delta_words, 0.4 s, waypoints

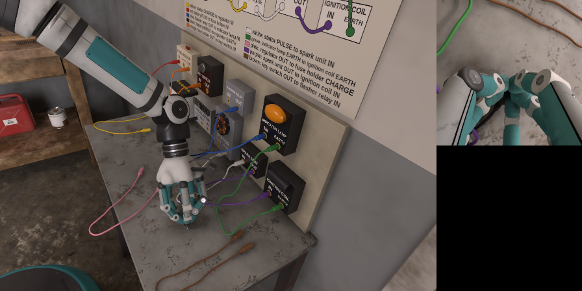R -51 523 418, 17 85 -50, -98 17 -5, 8, tips 0 -12 144, 9 -4 144, 5 8 143, -5 14 145, -11 -7 145. Base. Camera 553, 3 59 80, 100 -5 0

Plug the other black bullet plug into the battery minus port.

R left 27 down 1 near 5 tipnear 1 cw 6 close 8t500504498i494503497m497496497r503490495l509507494 B500500500
